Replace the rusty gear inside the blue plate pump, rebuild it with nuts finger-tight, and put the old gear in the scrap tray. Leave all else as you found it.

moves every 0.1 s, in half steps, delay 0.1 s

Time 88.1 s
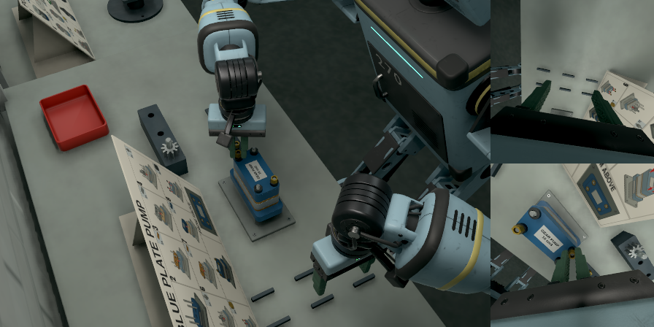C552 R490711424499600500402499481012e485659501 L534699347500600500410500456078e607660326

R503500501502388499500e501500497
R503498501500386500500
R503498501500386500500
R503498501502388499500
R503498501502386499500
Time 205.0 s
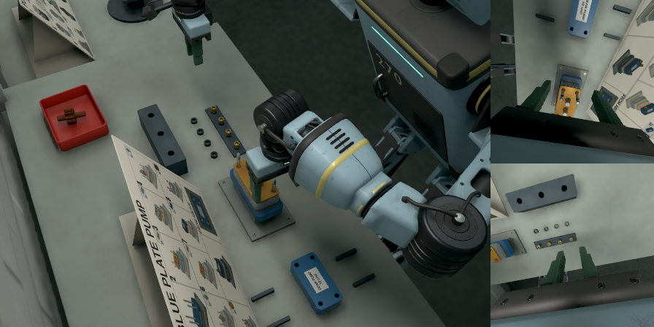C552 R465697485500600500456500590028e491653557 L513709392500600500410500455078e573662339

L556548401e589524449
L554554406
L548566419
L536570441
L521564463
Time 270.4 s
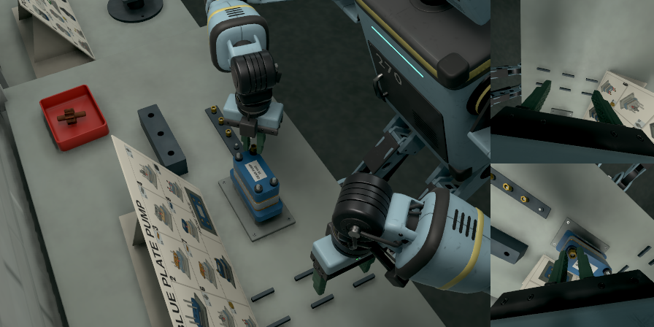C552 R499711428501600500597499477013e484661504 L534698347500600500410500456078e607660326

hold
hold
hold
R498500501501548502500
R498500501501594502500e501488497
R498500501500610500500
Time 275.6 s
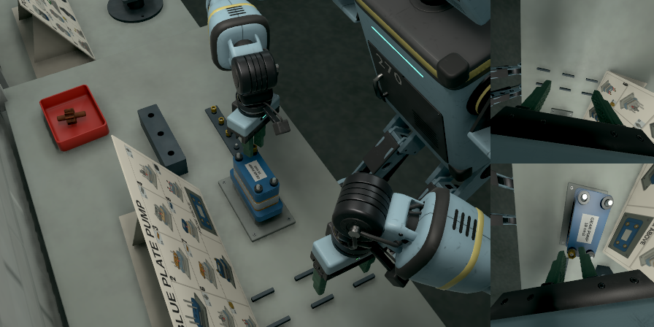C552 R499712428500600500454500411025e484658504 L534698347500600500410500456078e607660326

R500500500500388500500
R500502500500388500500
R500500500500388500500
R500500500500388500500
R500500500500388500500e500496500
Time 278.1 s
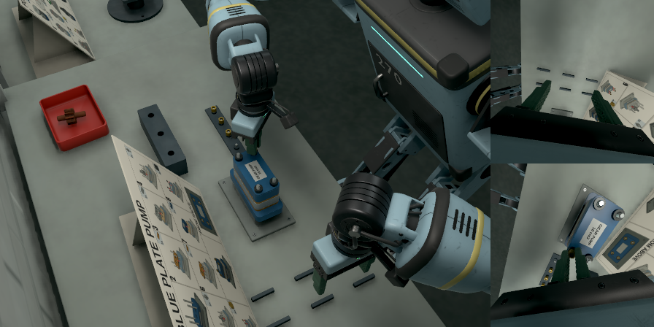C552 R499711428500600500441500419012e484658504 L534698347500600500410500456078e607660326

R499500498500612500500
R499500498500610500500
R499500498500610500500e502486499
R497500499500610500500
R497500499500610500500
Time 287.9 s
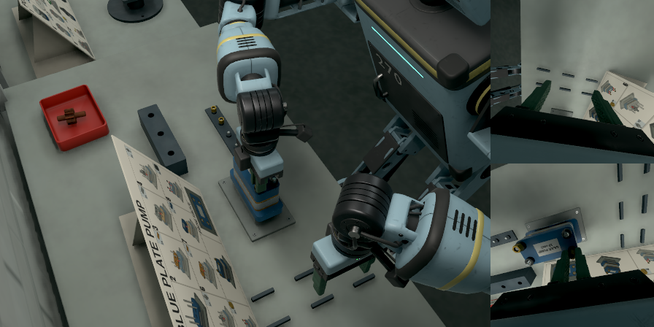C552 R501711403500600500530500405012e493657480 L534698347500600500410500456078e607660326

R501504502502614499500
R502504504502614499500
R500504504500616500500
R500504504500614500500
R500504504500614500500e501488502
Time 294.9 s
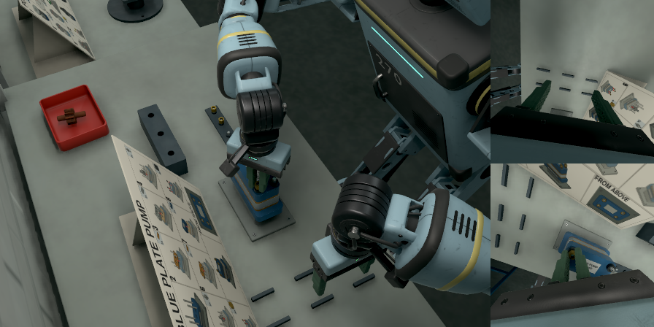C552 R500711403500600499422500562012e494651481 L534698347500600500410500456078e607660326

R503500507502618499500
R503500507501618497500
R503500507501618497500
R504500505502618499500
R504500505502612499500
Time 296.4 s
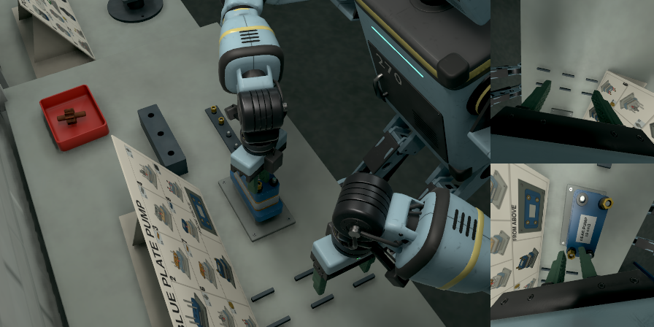C552 R501711404500600500556500583025e496646480 L534698347500600500410500456078e607660326

R500500500500384500500
R500502500500382500500
R499500498500382500500e498508501
R500500500500382500500
R500500500500382500500
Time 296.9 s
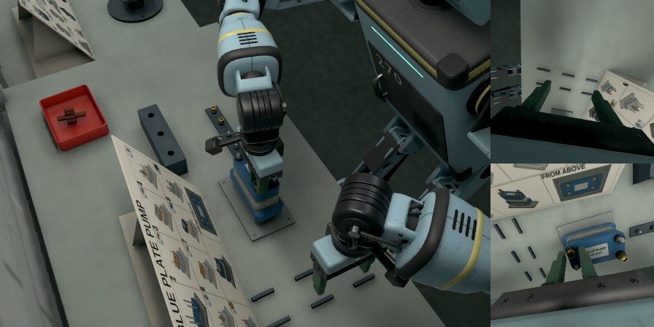C552 R501711404500600500441500581025e495650481 L534698347500600500410500456078e607660326

R500500500500382500500
R500500500500382500500
R500500500500384500500
R500500500500386500500
R500500500500386500500
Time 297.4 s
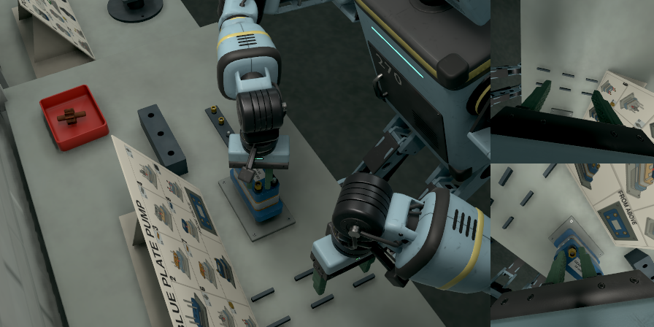C552 R501711404500600500401500484025e494654481 L534698347500600500410500456078e607660326

R500500500500382500500
R500500500500382500500
R500500500500382500500e500502500
R500500500500384500500
R500500500500386500500
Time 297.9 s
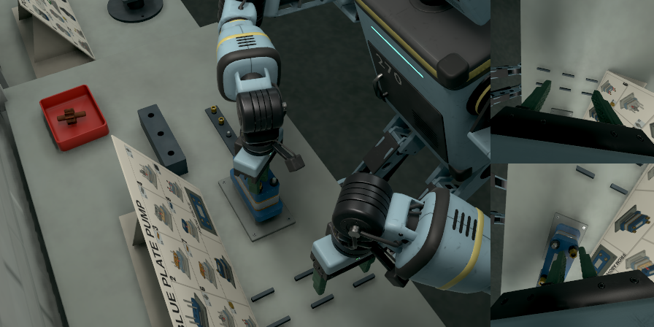C552 R501711404500600500471500404025e494656481 L534698347500600500410500456078e607660326

R500500500500388500500
R500500500500388500500
R499500498500386500500
R499500498500388500500
R500500500500398500500
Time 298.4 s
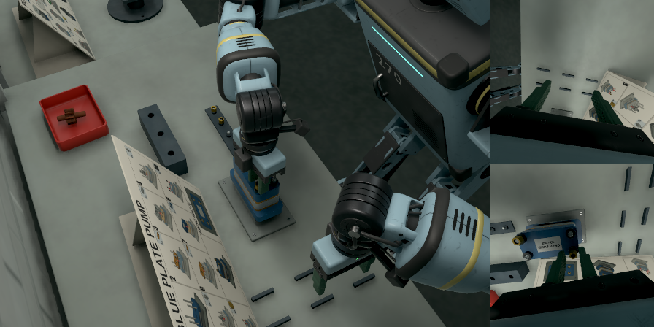C552 R501711403500600500570500428025e493658481 L534698347500600500410500456078e607660326

R501500502500410500475
R501500502500438500500
R500500500500472500500
hold
R500500500
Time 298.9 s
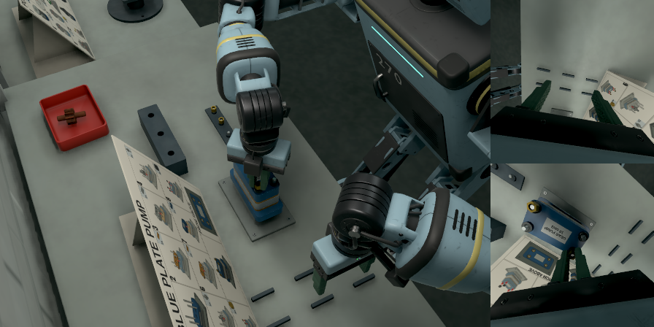C552 R501711404500600500595500468012e493659481 L534698347500600500410500456078e607660326

hold
hold
R500500500500548500500
R500500500500596500500e501490497
R498500501500610500500
R498500501500612500500
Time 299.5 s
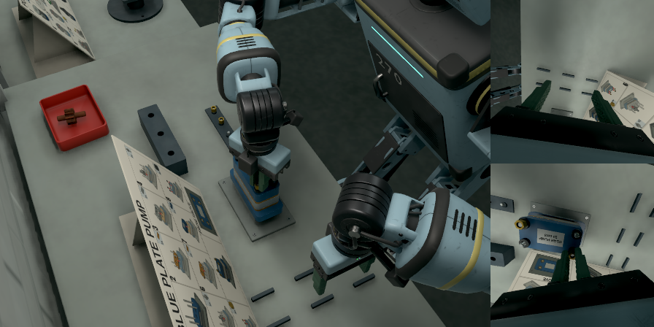C552 R501711404500600500563499422012e493658481 L534698347500600500410500456078e607660326

R496500502500612500500
R497500503500614500500
R497500503502614499500
R497500503502614499500
R497500503503614501500e503486501
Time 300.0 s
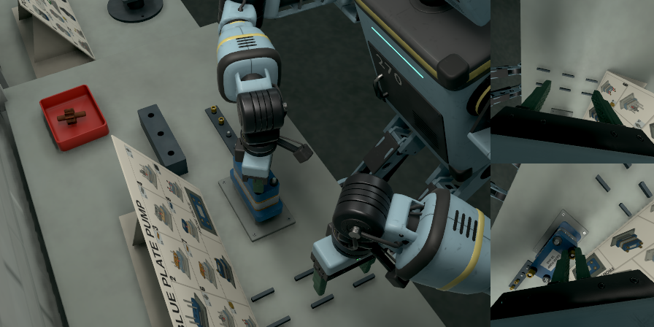C552 R501711403500600499462500408012e493657480 L534698347500600500410500456078e607660326

R498500505503616501500
R498500505503618501500
R499500507502614499500
R499500507502614499500
R499500507502616499500
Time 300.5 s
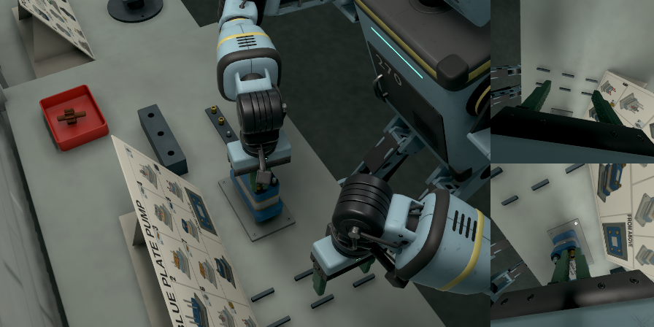C552 R501711403500600499400500492012e494654480 L534698346500600500410500456078e607660326

R500500506502616499500
R501500508502618499500e504480498
R503500507502620499500e504478500
R503500507502618499500e503486501
R505500507502618499500
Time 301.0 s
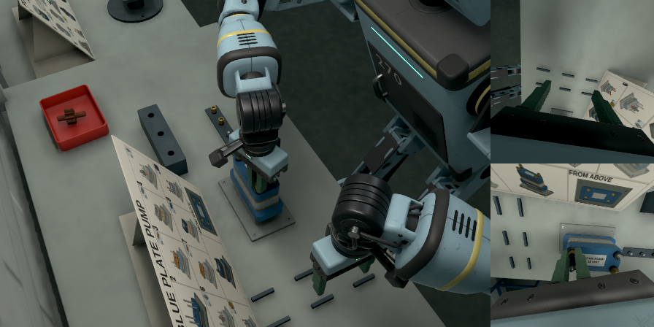C552 R500711403499600499449501586012e495650481 L534698347500600500410500456078e607660326

R505500507501618497500
R505502507501618497500
R506502504501618497500
R506500504501608497500
R505500502501594497500
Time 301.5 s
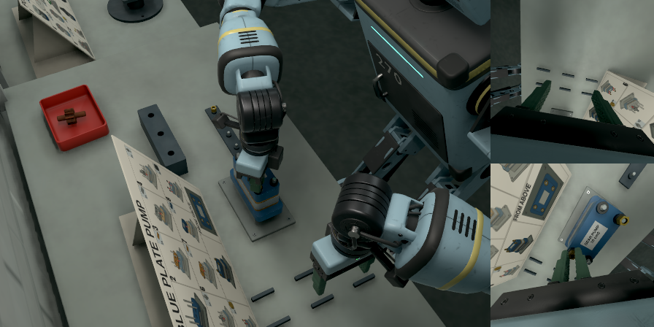C552 R501711404499600499554501584012e495647481 L534698347500600500410500456078e607660326

R505500502501564497514
R504500500502530499513
hold
hold
hold
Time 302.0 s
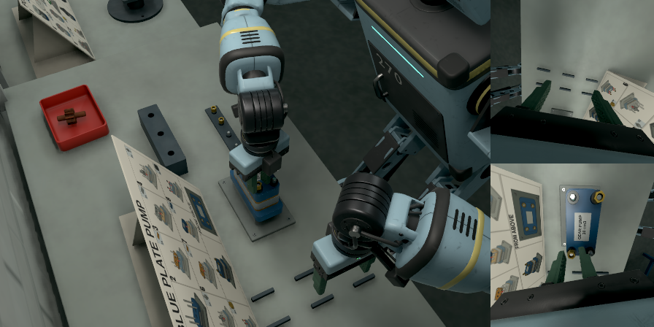C552 R501711404500600500576500565025e496646480 L534698347500600500410500456078e607660326

hold
R501500502499450498500
R501500502499400498500
R498502501500384500500
R498500501500382500500e498506501
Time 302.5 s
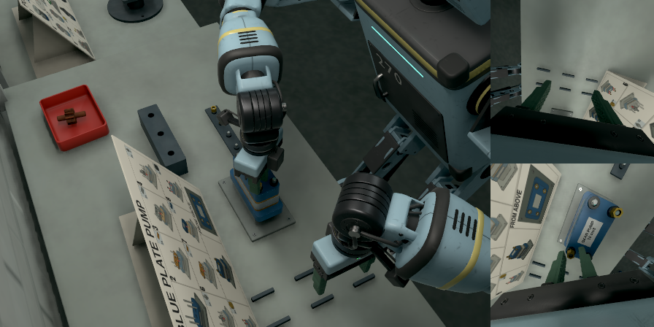C552 R501711404500600500526500597025e495649481 L534698347500600500410500456078e607660326

R500500500500382500500
R499500498498382501500
R500500500498382501500
R500500500500382500500
R500500500500382500500
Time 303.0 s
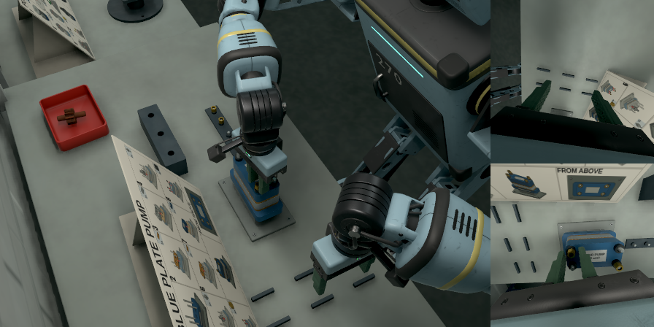C552 R501711404500600500424500565025e494652481 L534698347500600500410500456078e607660326

R500500500500382500500
R500500500500382500500
R500500500500382500500
R500500500500382500500
R500500500500386500500
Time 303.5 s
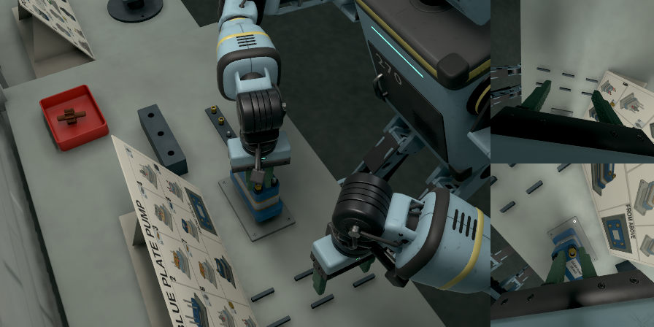C552 R501711404500600500408500461025e494655481 L534698347500600500410500456078e607660326

R500500500500388500500
R500500500500388500500
R500500500500388500500e500500500
R500502500500388500500
R500502500500388500500
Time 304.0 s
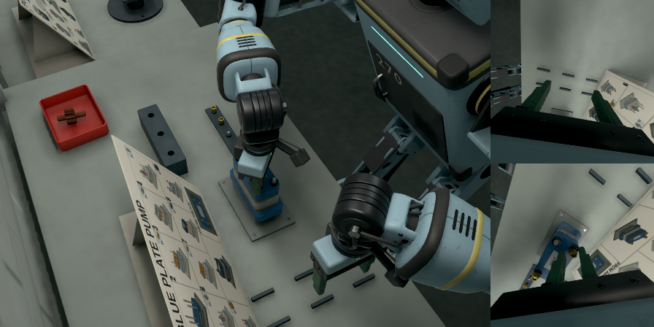C552 R501711404500600500489500401025e493656481 L534698347500600500410500456078e607660326

R500502500500386500500
R500500500500386500500
R500498500500388500500
R502498499500396500500
R502500499500408500500
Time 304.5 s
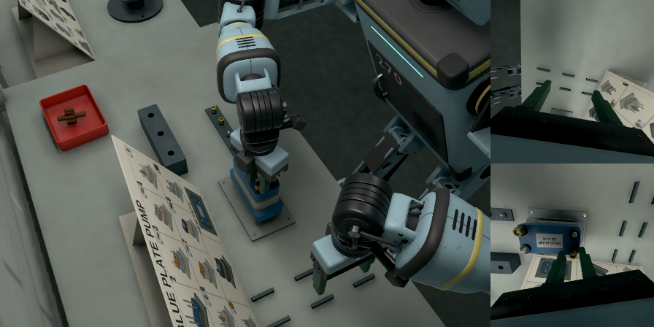C552 R501711404500600500581500441025e493658481 L534698347500600500410500456078e607660326

R499502498500436500475
R499502498500470500500
R500500500
hold
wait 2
R500500500500548500500
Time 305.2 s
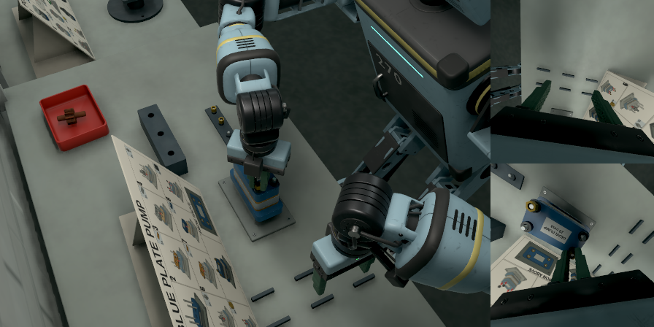C552 R501711404500600500595500468012e493659481 L534698347500600500410500456078e607660326

R500500500500596500500
R500500500500612500500e502488499
R498500501500612500500
R498500501500614500500
R499500503500614500500
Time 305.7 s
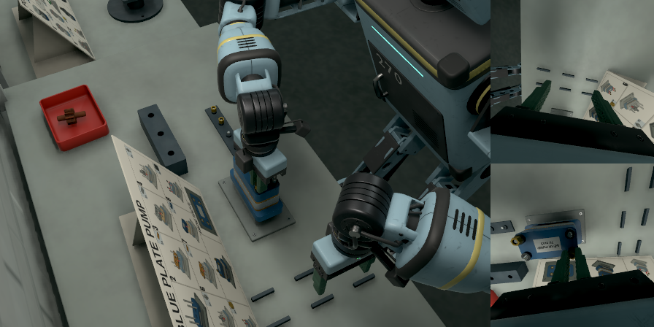C552 R501711403500600500535500406012e494657480 L534698347500600500410500456078e607660326

R499500503500612500500
R499500503500614500500
R499500503500612500500
R500500504500612500500
R500500504502612499500e502484504
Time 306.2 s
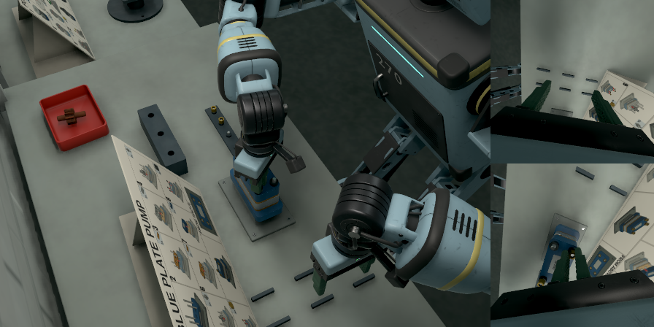C552 R501711403500600500435499424012e494656480 L534698347500600500410500456078e607660326

R500500506502616499500
R500500506502618499500
R500500506502618499500
R500500506502618499500
R500500506502618499500
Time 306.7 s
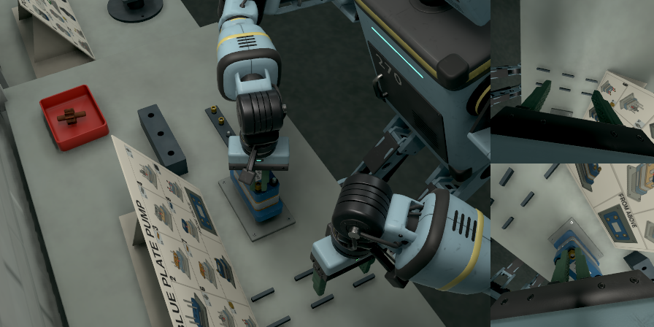C552 R501711403500600500403500524012e494653480 L534698347500600500410500456078e607660326

R500500506502618499500
R502500506502618499500
R502500506502618499500
R502500506502620499500
R502500506502618499500e504482500
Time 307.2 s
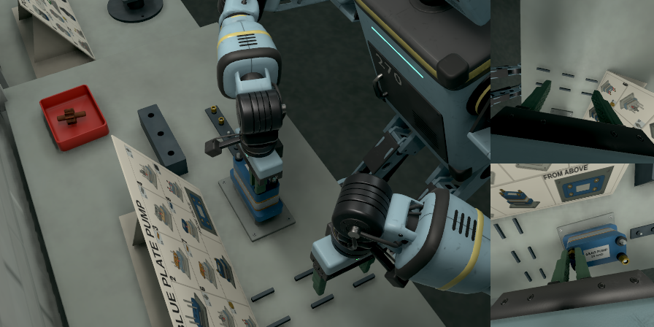C552 R501711404500600500480500598012e495650480 L534698347500600500410500456078e607660326

R504500505502618499500
R503500503502610499500
R503500503500594500500
R503500503500566500514
R503500503501530497513
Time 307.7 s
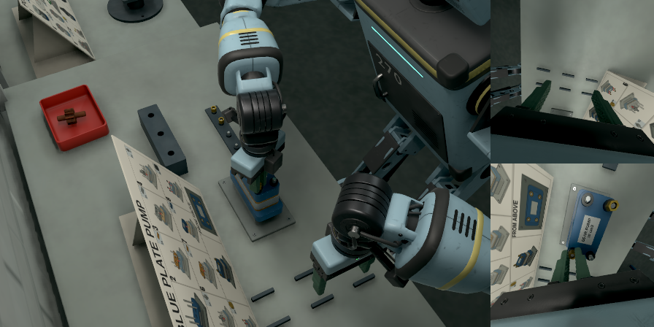C552 R501711404499600500571501571013e496646480 L534698347500600500410500456078e607660326

hold
R500500500500500500500
hold
hold
R500498500500452500500
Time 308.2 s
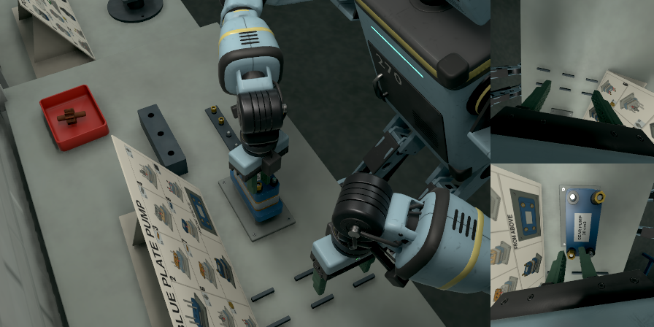C552 R501712404500600500576500565025e496646480 L534698347500600500410500456078e607660326

R500498500500406500500
R500502500500388500500
R500502500500386500500
R500502500500390500500
R500500500500388500500
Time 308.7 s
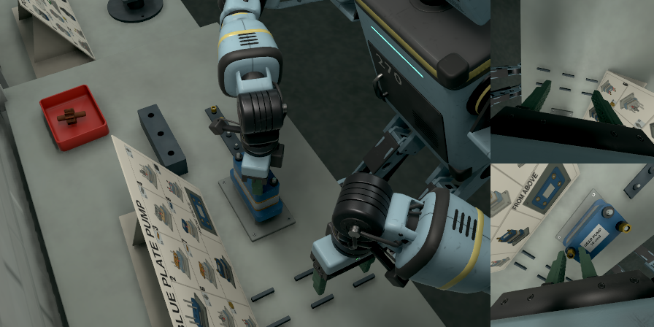C552 R501711404500600500497500600025e495650480 L534698347500600500410500456078e607660326

R498500501500388500500e498506501
R500500500500388500500
R500500500500390500500
R500500500500388500500
R500500500500390500500
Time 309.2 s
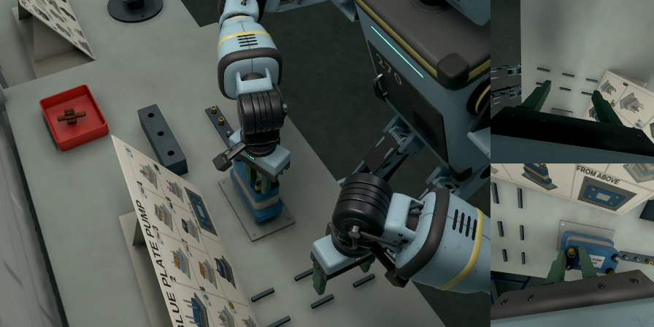C552 R501711404500600500417500555025e494652480 L534698347500600500410500456078e607660326

R502502499500388500500
R500500500500390500500
R500500500500388500500
R500500500500388500500
R500500500500388500500
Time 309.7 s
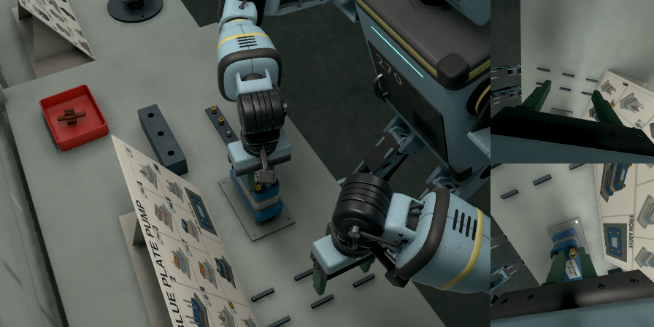C552 R501712404500600500416500446025e494656481 L534698347500600500410500456078e607660326

R500500500500388500500
R500500500500388500500e500500500
R499500498500388500500
R499500498500390500500
R500502500502388499500
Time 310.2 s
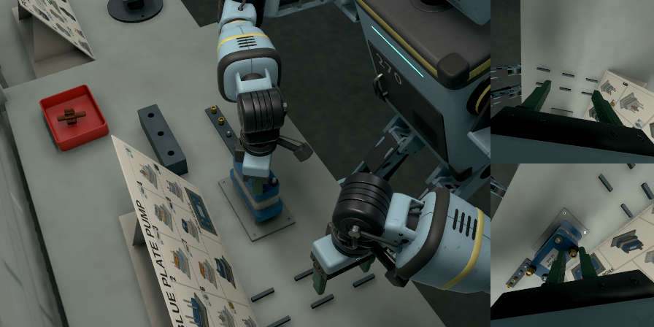C552 R501711404500600499507499400025e493657481 L534698347500600500410500456078e607660326

R500498500500388500500
R500498500500390500500
R500500500500390500500
R500502500500402500500
R501500502500420500475
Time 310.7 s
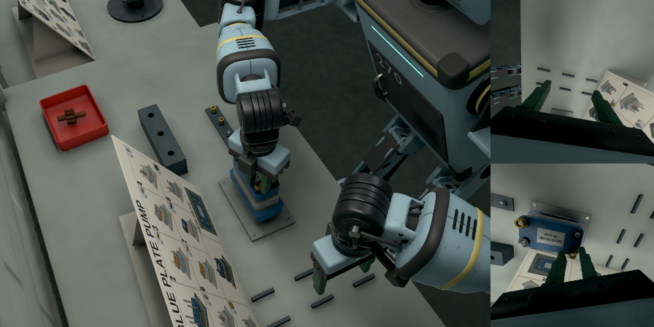C552 R501711404500600500589500455025e493659481 L534698347500600500410500456078e607660326

R501500502500454500500
R500500500500484500500
hold
hold
hold
R500500500500546500500
